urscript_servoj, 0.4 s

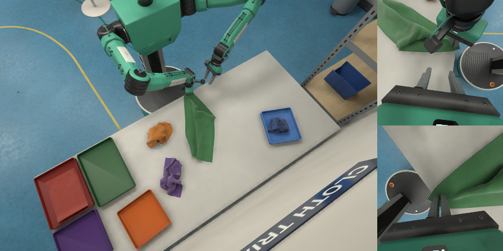R joints 104 4 -126 111 91 -52 34, 424 34 796, 0 0 -100, 93 -37 0, 6. L joints 106 59 -123 131 85 -41 -22, 454 164 892, 15 -47 -87, -99 0 -17, 45. Torso joints 589. Base. Camera 1023 -315 2015, -31 17 -94, 53 85 -1
servoj([1.8086, 0.0616, -2.2039, 1.9306, 1.5883, -0.9142, 0.5992]) # right
rq_move(241) # right
servoj([1.8581, 1.0221, -2.1438, 2.2875, 1.4759, -0.7164, -0.3800]) # left
rq_move(151) # left
set_torso([0.589])
set_base([0.000, 0.000, 0.0000])

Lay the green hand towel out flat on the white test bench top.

servoj([1.8055, 0.0548, -2.2039, 1.9386, 1.5806, -0.9136, 0.6173]) # right
rq_move(236) # right
set_base([0.000, 0.000, 0.0003])
